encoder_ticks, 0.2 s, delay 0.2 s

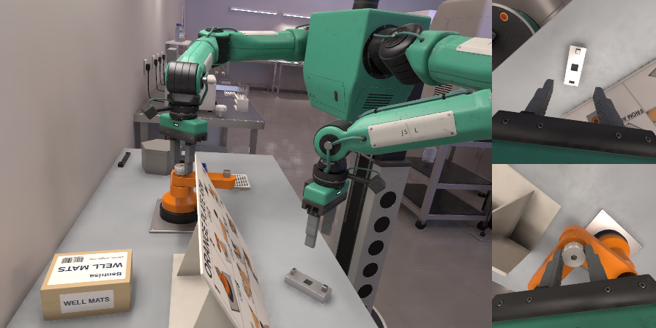R joints 86 -10 -99 62 -90 80 32, 596 180 213, 0 0 -100, 64 -77 0, 33. L joints 36 89 -68 132 67 -67 -8, 336 413 141, 0 0 -100, 83 56 0, 61. Torso joints 757. Base. Camera 704 977 515, -30 -89 -34, -95 29 9
3022,1938,920,2749,1027,2963,2413,33,2459,3060,1272,3551,2806,1282,1956,61,757,0,0,2048

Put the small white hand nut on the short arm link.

3021,1939,919,2750,1026,2962,2917,0,2460,3060,1272,3552,2806,1282,1956,61,757,0,0,2048
